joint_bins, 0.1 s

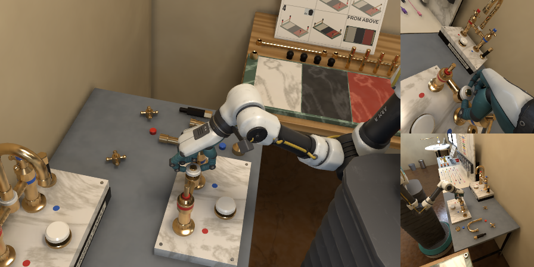R joints 0 10 121 11 -84 1, 426 -260 153, 0 -1 -100, 100 8 0, 20, tips 17 23 107, 17 70 108, 6 44 64, -10 42 57, -22 41 52. Torso joints 449. Base. Camera 531 430 938, -12 -72 -69, -99 8 8

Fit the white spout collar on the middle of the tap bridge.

128 128 127 128 129 128 12 128 128 128 128 128 128 128 128 128 128 128 128 128 128 128 128 128 128 128
